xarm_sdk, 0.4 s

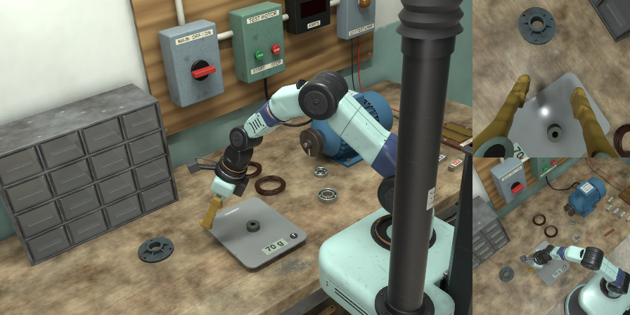R 426 209 86, 34 30 -89, 66 -76 -1, 64. Camera -406 611 758, 75 -43 -50, -55 -83 -11
arm.set_servo_cartesian([425.6, 209.4, 86.3, -179.7, -26.8, 40.8])
arm.set_gripper_position(546)

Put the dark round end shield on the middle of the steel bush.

arm.set_servo_cartesian([470.2, 304.4, 82.5, -179.9, -36.8, 47.2])
